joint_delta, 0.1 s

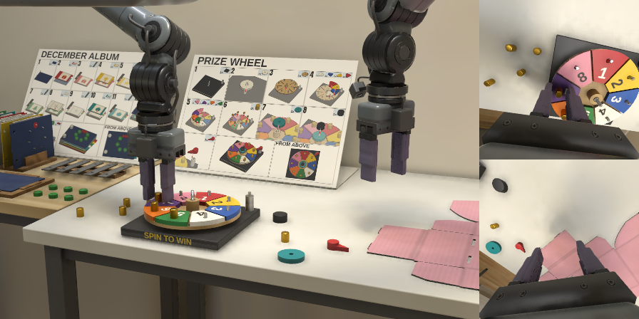R joints 95 56 -129 113 -56 -11 -96, 381 -322 112, 0 0 -100, 86 -52 0, 66. L joints 75 16 -121 115 -63 -27 7, 268 71 56, 0 0 -100, 1 -100 0, 29. Torso joints 597. Base. Camera -765 -542 421, 89 39 -24, 40 -92 -1

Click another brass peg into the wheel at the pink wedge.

L523505518531473517529500 B500500500
